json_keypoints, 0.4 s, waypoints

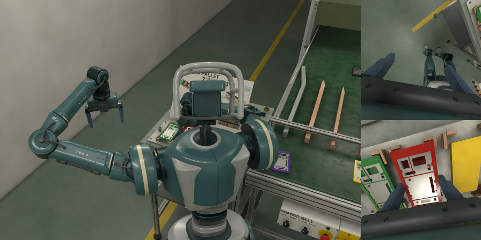R 504 -84 50, 1 -2 -100, -67 -74 1, 75. L 343 304 331, -1 0 -100, 0 -100 0, 110. Base. Camera -735 284 1121, 77 -20 -60, -26 -96 -1
{"right": {"points": [503.2, -82.0, 169.8, 535.9, -48.8, 49.5, 472.4, -119.2, 50.2]}, "left": {"points": [343.4, 304.3, 451.0, 342.6, 238.8, 331.3, 342.6, 368.8, 330.8]}, "base": [0.0, 0.0, 0.000]}

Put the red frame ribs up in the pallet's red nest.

{"right": {"points": [503.7, -82.5, 161.0, 533.0, -52.9, 40.7, 476.1, -116.1, 41.3]}, "left": {"points": [343.2, 303.8, 450.9, 343.2, 238.7, 330.9, 343.2, 368.7, 330.9]}, "base": [-0.3, 0.1, 0.000]}
